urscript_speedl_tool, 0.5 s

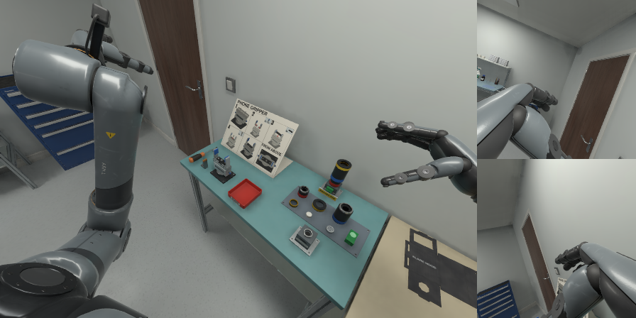R 294 236 283, -85 34 39, 22 -44 87, 96, tips 17 -13 122, 29 106 123, 6 107 125, -18 107 121. L -255 106 468, 28 38 88, 84 34 -42, 96, tips 17 13 122, 29 -106 123, 6 -107 125, -18 -107 121. Base. Camera 730, 0 66 75, 100 0 0

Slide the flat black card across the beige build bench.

speedl(in_tool([-0.001, -0.001, -0.001, 0.00, 0.00, 0.00]), a=5) # right
rq_move(0) # right
set_thumb([0.000, 0.000, 0.000]) # right
set_index([0.000, 0.000, 0.000]) # right
set_middle([0.000, 0.000, 0.000]) # right
set_ring([0.000, 0.000, 0.000]) # right
speedl(in_tool([0.001, 0.002, 0.002, 0.00, 0.00, 0.00]), a=5) # left
rq_move(0) # left
set_thumb([0.000, 0.000, 0.000]) # left
set_index([0.000, 0.000, 0.000]) # left
set_middle([0.000, 0.000, 0.000]) # left
set_ring([0.000, 0.000, 0.000]) # left
set_base([0.016, -0.001, -0.203])
